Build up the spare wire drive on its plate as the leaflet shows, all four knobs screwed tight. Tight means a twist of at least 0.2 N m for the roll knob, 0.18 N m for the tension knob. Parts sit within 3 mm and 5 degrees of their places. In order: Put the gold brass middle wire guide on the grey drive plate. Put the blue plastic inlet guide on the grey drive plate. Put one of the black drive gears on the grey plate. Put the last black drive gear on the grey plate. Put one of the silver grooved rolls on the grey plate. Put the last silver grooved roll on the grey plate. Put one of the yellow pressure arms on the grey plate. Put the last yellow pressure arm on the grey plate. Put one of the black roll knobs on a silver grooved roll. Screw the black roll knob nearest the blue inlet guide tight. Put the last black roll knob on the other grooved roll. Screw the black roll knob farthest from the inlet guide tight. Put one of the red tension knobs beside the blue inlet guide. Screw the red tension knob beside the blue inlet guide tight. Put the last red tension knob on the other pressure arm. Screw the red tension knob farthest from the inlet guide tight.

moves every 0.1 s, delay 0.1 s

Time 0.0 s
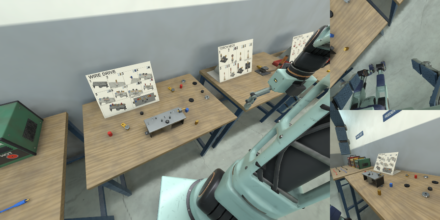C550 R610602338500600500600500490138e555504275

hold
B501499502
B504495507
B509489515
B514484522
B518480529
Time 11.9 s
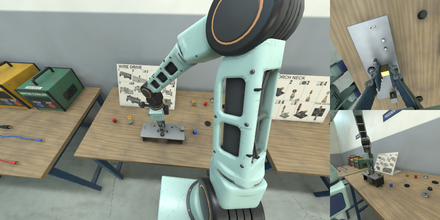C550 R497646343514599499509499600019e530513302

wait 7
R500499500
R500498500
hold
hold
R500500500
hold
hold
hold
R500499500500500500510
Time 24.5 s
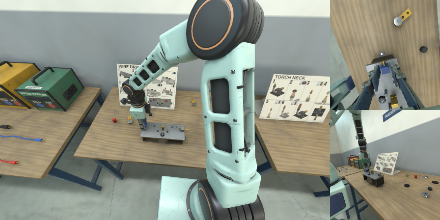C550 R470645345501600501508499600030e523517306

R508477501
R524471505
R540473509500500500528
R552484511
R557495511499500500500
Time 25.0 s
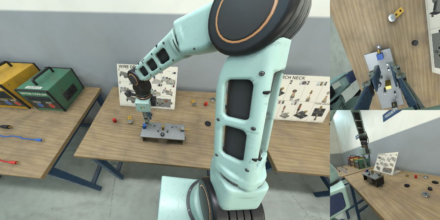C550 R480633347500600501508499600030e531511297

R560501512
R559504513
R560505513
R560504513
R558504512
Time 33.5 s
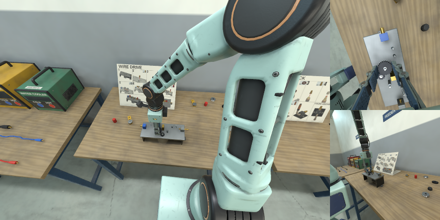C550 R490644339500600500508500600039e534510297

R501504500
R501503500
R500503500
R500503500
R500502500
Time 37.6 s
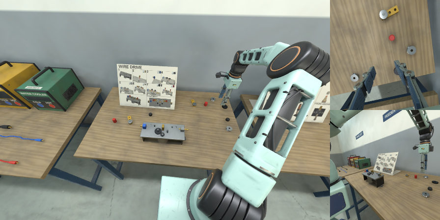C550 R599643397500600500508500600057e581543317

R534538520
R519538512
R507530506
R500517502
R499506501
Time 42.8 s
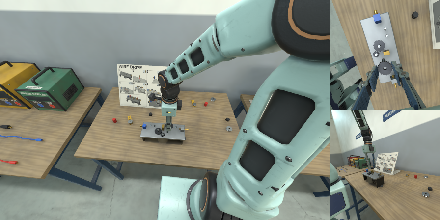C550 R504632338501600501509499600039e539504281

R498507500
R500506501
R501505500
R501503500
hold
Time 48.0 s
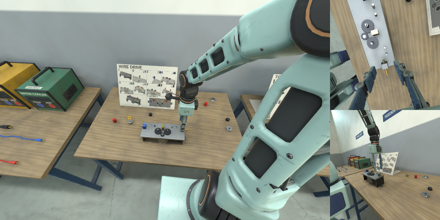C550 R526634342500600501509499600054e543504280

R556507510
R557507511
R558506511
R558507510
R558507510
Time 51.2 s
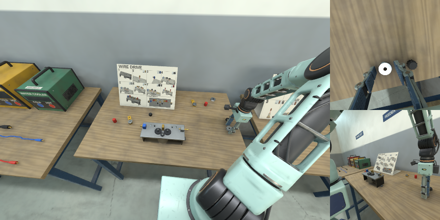C550 R606667355501600500509500600053e587531301

R500500500500500500460
R500500500500500500460
hold
hold
hold
R500490500
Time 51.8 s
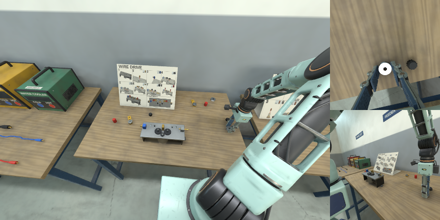C550 R606667355501600500509500600035e587531301

R499477500
R497461499
R492451498
R481448497
R469452495
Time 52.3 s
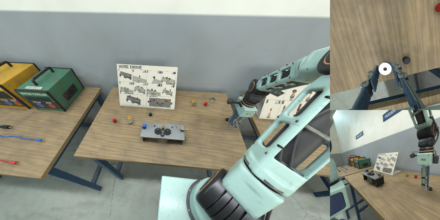C550 R604652355501600501509499600035e581523294

R457464494
R448476493
R442486492
R439492492
R442496491
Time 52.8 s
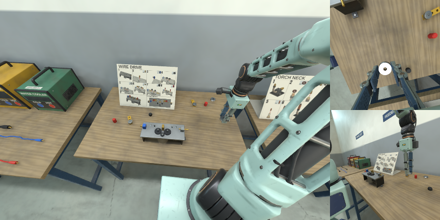C550 R580634351501600501509499600035e563509284

R441497491
R441496492
R441496492
R440496491
R441496492
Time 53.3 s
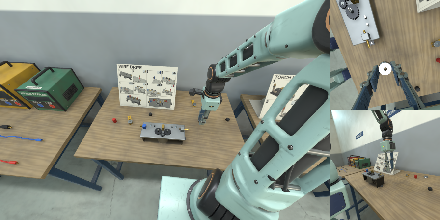C550 R547632347501600501509499600035e549505280

R442496492
R441496492
R441497492
R441497492e492503511
R443499493
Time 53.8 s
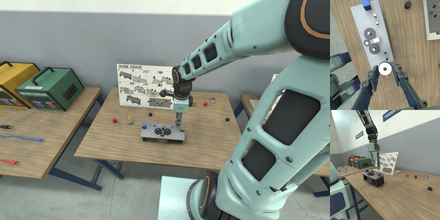C550 R514630342501600501509499600035e540504280

R447502493
R462508495
R479512497
R492510500
R498507500
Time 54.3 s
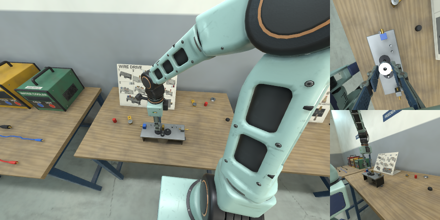C550 R490633339501600500509499600035e536507289

R501505500
R501505500
hold
hold
hold
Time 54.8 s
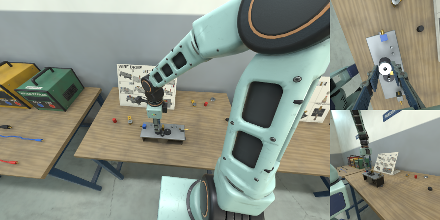C550 R490636339500600501509499600035e536508291

R500501500
R500504500
R500505499
R500505499
R500505500
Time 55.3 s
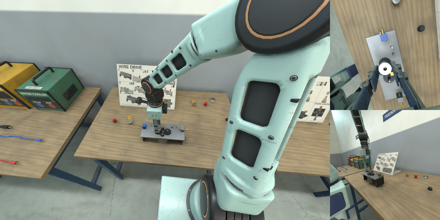C550 R490638338500600501509499600035e535508292

R501506500
R501505500
R500504500
R499503500
R499502500
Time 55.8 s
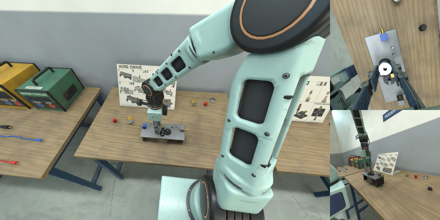C550 R490641339500600500509499600035e535509294

R500502500
R500504500
R500505500
R500506500
R500504500
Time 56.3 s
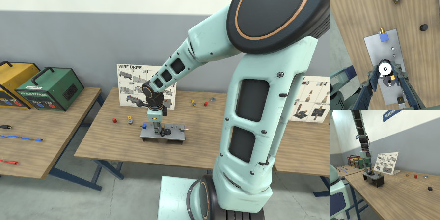C550 R490643339500600501509499600035e535510296

R500503500
R500502500
R500502500
R500502500
R500502500
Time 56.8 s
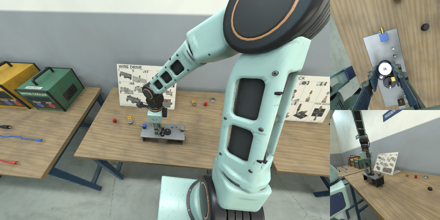C550 R490644339500600501509499600035e534511297

R500500500
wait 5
R500500500500500500511
hold
hold
hold
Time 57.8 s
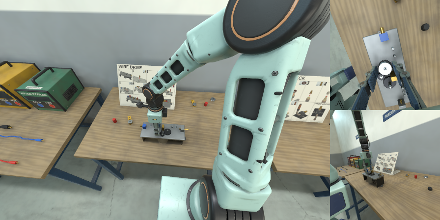C550 R490644339500600501509499600046e534511297

hold
R500499500
hold
R501493500
R501483501
R510475508500498500500
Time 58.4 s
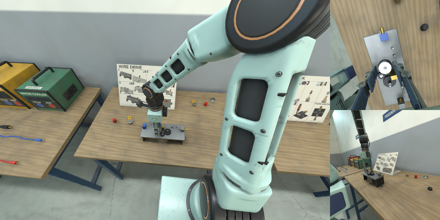C550 R490642339500600501509499600047e535510296

R523471518500496499507
R536477529500495498500
R542490535499494498500
R546501538499494498500
R548505540500494498500
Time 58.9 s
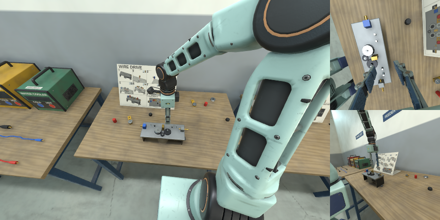C550 R507631352503600500500500600054e541508292

R547506537501493498500
R547506538501493498500
R548507539501494498500
R547507539501494498500
R547507538501493497500
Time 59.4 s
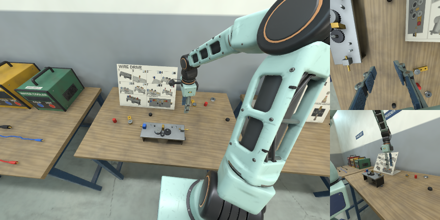C550 R533635373505600501488500599054e552516303

R547506538501493497500
R548506539501493498500
R547507539502493498500
R548507539502494498500
R547507539501494498500
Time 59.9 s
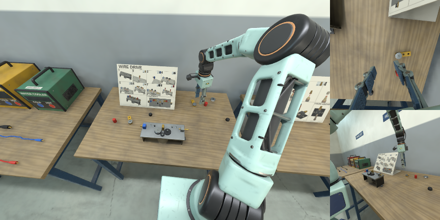C550 R559638395509600502475500597054e563528314

R547507539501493498500
R547507539502493497500
R546510538502494497500
R544515538502494498500
R540526534502494498500
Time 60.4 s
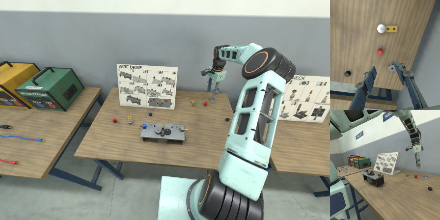C550 R585642416511599504463501593054e571548327

R530537526502496498500
R518538516502497498500
R507532508
R501518503
R499506502
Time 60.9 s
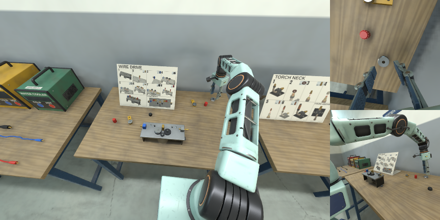C550 R597660425513599506457500590054e572572336

R499501501
hold
hold
R499504499
R499510497
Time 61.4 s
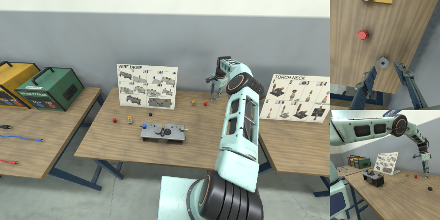C550 R597661425513599507457500590054e572573336

R499514496
R499515497
R499511499
R500505500
R500501500
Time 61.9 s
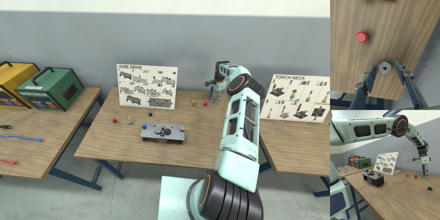C550 R597667424513599507457500590054e573574336

R500500500500500500460
R499500500500500500460
R500500500500500500460
R500500500500500500460
R500500500500500500464
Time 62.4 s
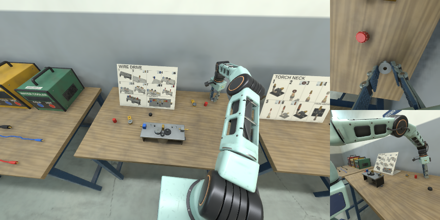C550 R597667424513599507457500590036e573574336

hold
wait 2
R500490500
R500478500
R498462498
R494452495500501501500e502471491
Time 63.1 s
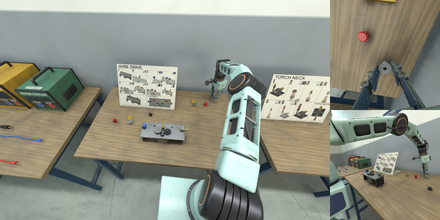C550 R597663424514599507457500590036e573571335

R487448488499503501500e501461485
R479451479499504500500e499452480
R469463471499505500500
R461475465499506500500
R458486462499506501500
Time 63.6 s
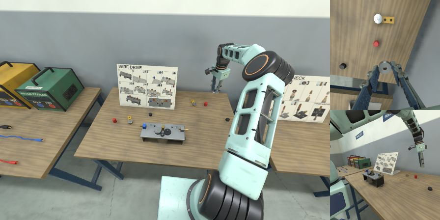C550 R587638415514599506462499593036e572547326

R456493460499507501500
R456496459499507501500
R456497460499507501500
R456497460499507501500
R455497460499507500500
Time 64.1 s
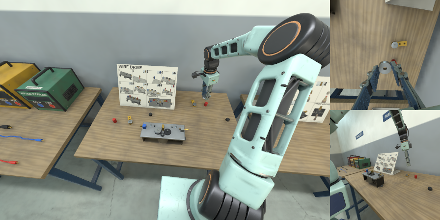C550 R564633393514599505475499597036e564526312

R455496460499507500500
R456496459499507501500
R456497459499507501500
R456497459499507500500
R456496460499507500500
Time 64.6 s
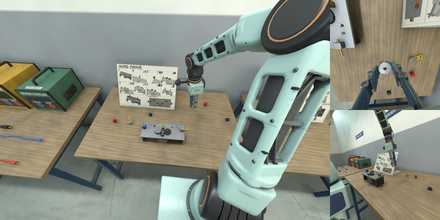C550 R539632371514599503488498599036e551513300

R456496461499507501500
R457497461499507501500
R457498462499507501500
R457500462499507500500
R462503466499506500500
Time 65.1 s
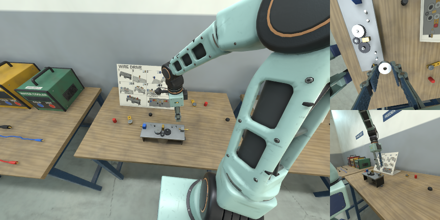C550 R515630349514599501501498600036e540507288

R473508476499504501500
R485512487499503501500
R494511495
R499507499
R500505500
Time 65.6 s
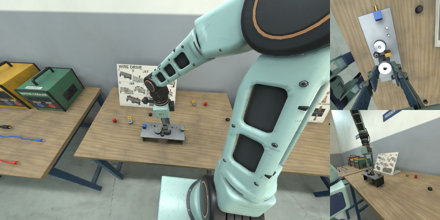C550 R503634338515599499509500600036e535507288

R500505500
hold
hold
hold
R500501500
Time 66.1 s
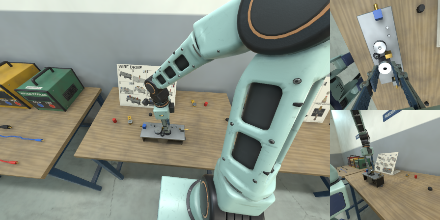C550 R503636338514599499509500600036e535507290

R501503500
R501505500
R500506500
R500506500
R501505500
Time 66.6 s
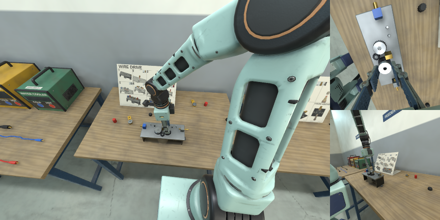C550 R503639338514599499509500600036e535508292

R501505500
R500504500
R499503500
R499502500
R500503500
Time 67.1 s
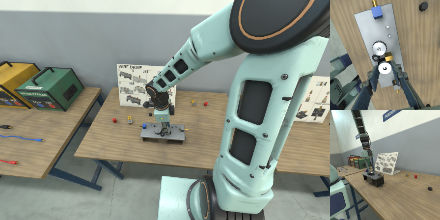C550 R503641338514599499509500600036e535509294

R500504500
R500500500
hold
hold
hold
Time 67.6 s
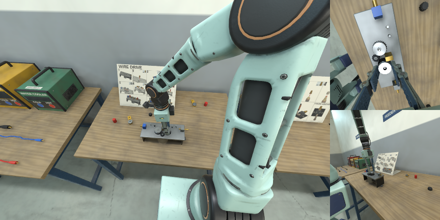C550 R503641338514599499509500600036e534509294

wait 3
R498500500
R498501500
R499502499
hold
R501502499
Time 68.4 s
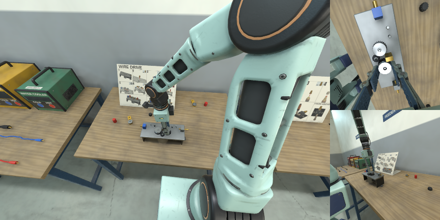C550 R502641338515599499508499600036e534509294

R502501499
R503501500
hold
R500501502
hold
